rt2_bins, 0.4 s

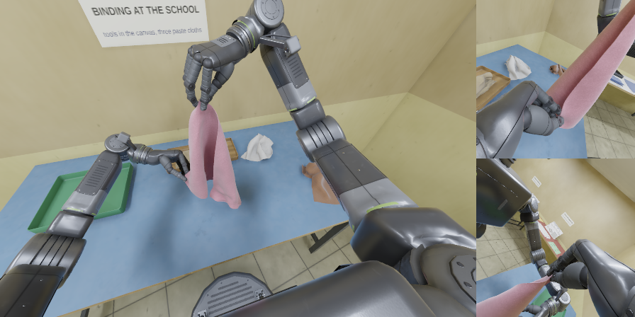R 404 -37 493, -12 48 -87, -53 71 47, 0, tips 11 43 125, 22 46 124, 3 52 126, -12 47 122, -28 50 110. L 437 53 228, -75 -44 -50, -50 86 0, 0, tips 15 -38 125, 21 -50 126, 5 -46 125, -13 -47 122, -28 -49 109. Base. Camera 72 -22 664, 66 -19 -73, -27 -96 0

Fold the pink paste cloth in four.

0 128 128 128 128 128 128 255 128 128 128 128 128 128 128 128 128 128 128 128 128 128 128 128 128 128 128 128 128 255 128 128 128 128 128 128 128 128 128 128 128 128 128 128 128 128 128 128
